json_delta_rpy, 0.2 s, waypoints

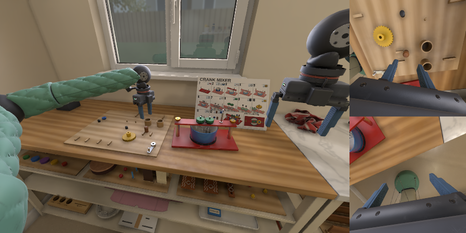R 556 -147 261, 0 0 -100, 0 -100 0, 110. L 700 423 118, 0 -1 -100, 98 -19 0, 51. Base. Camera 145 35 461, 82 33 -48, 37 -93 0

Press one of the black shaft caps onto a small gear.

{"right": {"position": {"x": -0.2, "y": 0.5, "z": 0.0}}, "left": {"position": {"x": -9.5, "y": 54.3, "z": -18.0}, "rotation": {"roll": -0.1, "pitch": 0.0, "yaw": -4.0}}}
